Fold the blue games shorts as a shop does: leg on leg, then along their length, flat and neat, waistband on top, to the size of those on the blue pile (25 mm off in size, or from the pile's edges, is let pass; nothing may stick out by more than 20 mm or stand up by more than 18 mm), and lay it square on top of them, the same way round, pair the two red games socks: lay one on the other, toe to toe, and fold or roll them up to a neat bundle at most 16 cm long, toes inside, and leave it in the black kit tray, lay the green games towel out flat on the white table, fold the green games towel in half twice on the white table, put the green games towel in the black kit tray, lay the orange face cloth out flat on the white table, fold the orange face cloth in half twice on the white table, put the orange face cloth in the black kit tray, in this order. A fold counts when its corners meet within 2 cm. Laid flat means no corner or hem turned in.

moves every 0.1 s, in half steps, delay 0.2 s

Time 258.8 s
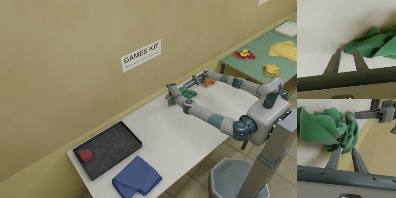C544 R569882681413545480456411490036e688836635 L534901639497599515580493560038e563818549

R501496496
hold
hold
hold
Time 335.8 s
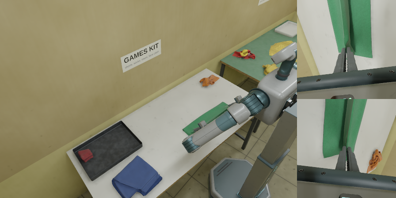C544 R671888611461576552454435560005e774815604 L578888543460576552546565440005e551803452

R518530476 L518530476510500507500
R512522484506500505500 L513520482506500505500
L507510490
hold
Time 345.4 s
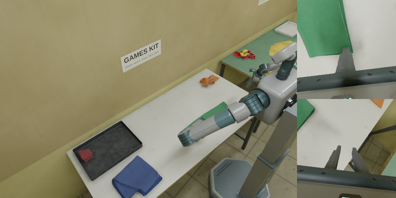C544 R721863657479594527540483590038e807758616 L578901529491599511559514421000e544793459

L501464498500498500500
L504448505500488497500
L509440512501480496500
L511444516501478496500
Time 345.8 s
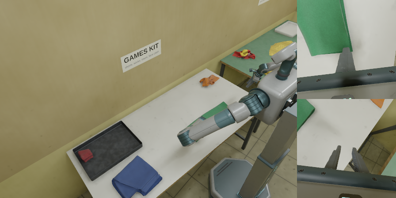C544 R721863657479594527540483590038e807758616 L578896529491599511561514422000e542791458

L511454516500480497500
L507470510
hold
hold
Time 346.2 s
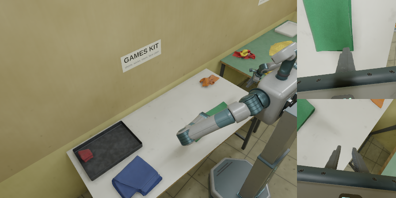C544 R721863657479594527540483590038e807758616 L580888532492599510569513429000e542790459

hold
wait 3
Re499502504 Le495500504
Re500504503 Le493504502
R500496497e502508501 Le492510501
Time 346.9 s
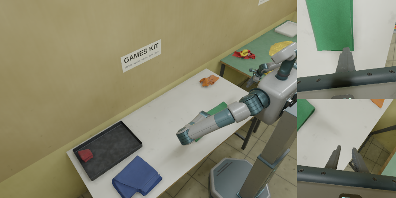C544 R721863657479594527540483590038e807758616 L580887532492599510570512430000e541790460

Re504510501 Le493514500
Re506512499 L501496498e491516498
Re506514499 Le491520498
Re506518499 Le491522498
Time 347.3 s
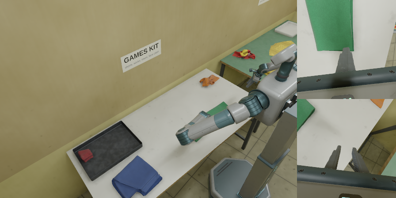C544 R721863657479594527540483590038e807759617 L580887532492599510570512430000e540791460

R501496498e507520498 Le490524497
Re508522496 L498498499e490526497
Re507522498 Le490528497
Re507524498 Le490528500
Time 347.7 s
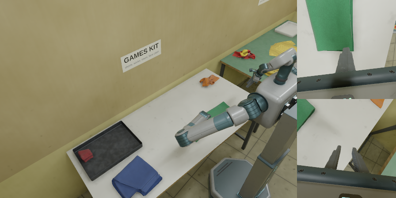C544 R721863657479594527540483590038e808761616 L580887532492599510570513430000e539795459

Re507524498 Le490528500
Re505526496 Le490528500
Re505526496 Le490528500
Re506526495 Le490528500
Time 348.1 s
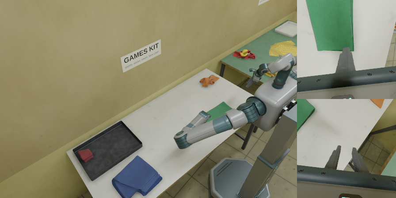C544 R721863657479594527540483590038e810765615 L580887532492599510570513430000e537799459

Re506528495 Le492528501
Re506530495 Le490528503
Re506532495 Le490530503
Re505534494 Le490530503
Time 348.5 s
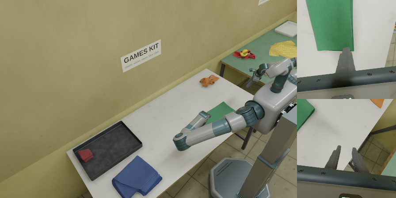C544 R721863656479594527540483590038e811768614 L580887532492599510570513430000e536804459

Re505532494 L500500497e490528503
R500500497e505534494 Le490528503
Re504536495 Le492530504
Re504534495 L501500498e492528504
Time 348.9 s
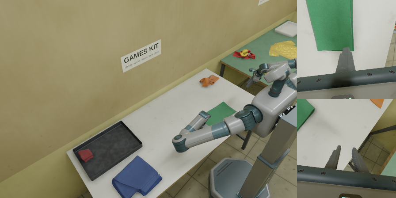C544 R721862657479594527540483590038e813773613 L580887532492599510570513430000e534809459

Re502528497 Le494522505
Re501524498 Le495518504
Re500520500 Le496514502
R500500497e500516500 Le496510502
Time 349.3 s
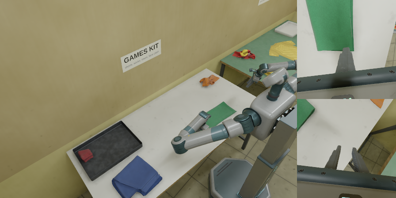C544 R721863657479594527540483590038e813778612 L580887532492599510570513430000e533814459

hold
hold
hold
L501500498500500500540
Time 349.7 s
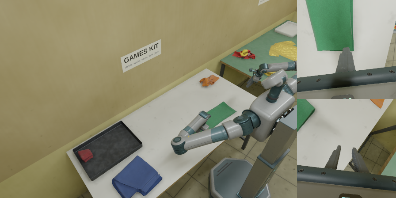C544 R721863656479594527540483590038e814780611 L580887532492599510570512430000e532815460

L503500502500498500540
L508498509500494500535
L519492522498488499500
L529488535498482499500
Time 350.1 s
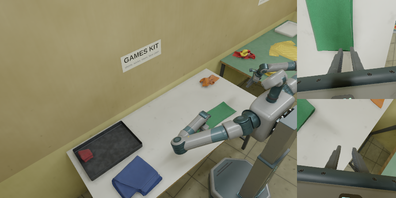C544 R721863656479594527540483590038e814780611 L580887533492599510570512430039e532816460

L538484546497476498500
L544484554497472498500
L551484559497470498500
L555486560497468498500
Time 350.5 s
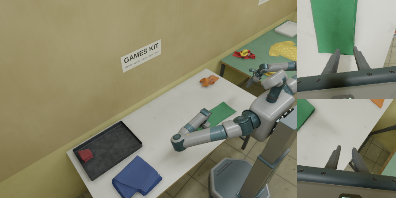C544 R721863656479594527540483590038e814780611 L584886538492599508577511437044e533819469

L557486561497468498500
L558486562497470498500e523508615
L563488563498470496500e524492617
L564488564498470496500e524476617
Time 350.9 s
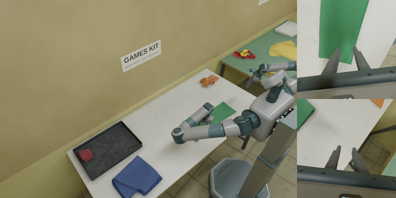C544 R721863656479594527540483590038e814780611 L593883548492600504587509452044e536824488

L566490562497468498500e528474615
L564490564497468498500e536482608
L567492564497468498500e540478606
L570494563498470496500e545480600
